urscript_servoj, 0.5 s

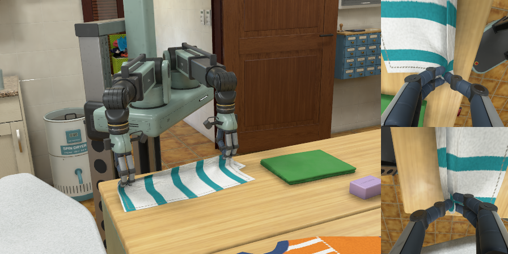R joints 71 90 31 0 -90 -33, 193 -598 892, 0 0 -100, 78 -62 0, 0, tips 0 7 141, 12 24 146, -12 24 146. L joints -53 90 189 1 -90 14, 417 -318 892, -1 -1 -100, -78 62 0, 0, tips 0 7 143, 12 -6 146, -12 -7 146. Torso joints 624. Camera 853 -1560 1404, -39 87 -30, 92 40 -4
servoj([1.2467, 1.5781, 0.031, -0.0024, -1.5776, -0.5721]) # right
rq_move(255) # right
set_thumb([0.000, 0.007, 0.141]) # right
set_index([0.012, 0.024, 0.146]) # right
set_middle([-0.012, 0.024, 0.146]) # right
servoj([-0.9203, 1.5758, 0.189, 0.0123, -1.5713, 0.2453]) # left
rq_move(255) # left
set_thumb([0.000, 0.007, 0.143]) # left
set_index([0.012, -0.006, 0.146]) # left
set_middle([-0.012, -0.007, 0.146]) # left
set_torso([0.624])

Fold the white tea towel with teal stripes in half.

servoj([1.2768, 1.5372, 0.011, -0.0046, -1.5369, -0.6007]) # right
set_thumb([0.000, 0.019, 0.132]) # right
set_index([0.012, 0.009, 0.141]) # right
set_middle([-0.012, 0.009, 0.141]) # right
servoj([-0.9294, 1.5463, 0.166, 0.0123, -1.5433, 0.2546]) # left
set_thumb([0.000, -0.009, 0.134]) # left
set_index([0.012, 0.009, 0.138]) # left
set_middle([-0.012, 0.009, 0.138]) # left
